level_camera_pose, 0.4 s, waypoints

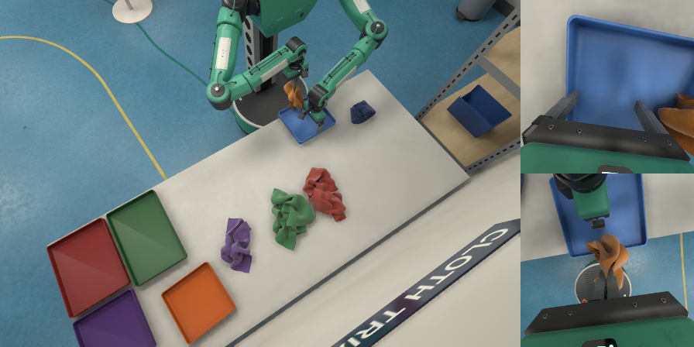R 151 1108 865, 7 99 -12, -85 0 -53, 2. L 237 1216 727, 2 100 -4, -53 4 85, 107. Base. Camera 2015, -1 94 35, 100 1 0
R538777466507599488415500447002 L559804432502600496447504585107 B500500500

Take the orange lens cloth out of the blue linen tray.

R539777465507599488415500447001 L561808430505600494447508585108
